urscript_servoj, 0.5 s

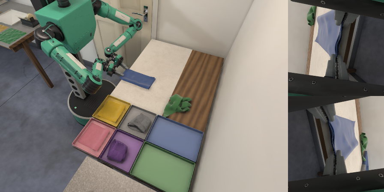R joints 66 13 -128 122 -14 -102 32, 429 4 11, 90 18 -40, 41 0 91, 4. L joints 50 37 -114 129 -32 -90 17, 424 91 11, 90 -17 -40, -40 0 -92, 3. Torso joints 622. Base. Camera 1018 -821 1013, -26 56 -79, 90 43 0
servoj([1.1564, 0.2259, -2.2329, 2.1223, -0.2529, -1.7855, 0.5617]) # right
rq_move(247) # right
servoj([0.8787, 0.6424, -1.9936, 2.2485, -0.5670, -1.5702, 0.2913]) # left
rq_move(247) # left
set_torso([0.622])
set_base([0.000, 0.000, 0.0000])

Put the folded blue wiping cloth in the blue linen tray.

servoj([1.1642, 0.2857, -2.1134, 2.1956, -0.1701, -1.7480, 0.4671]) # right
rq_move(255) # right
servoj([0.9380, 0.6650, -1.9348, 2.3292, -0.4059, -1.5633, 0.2429]) # left
rq_move(248) # left
set_torso([0.624])
set_base([0.000, 0.000, -0.0002])
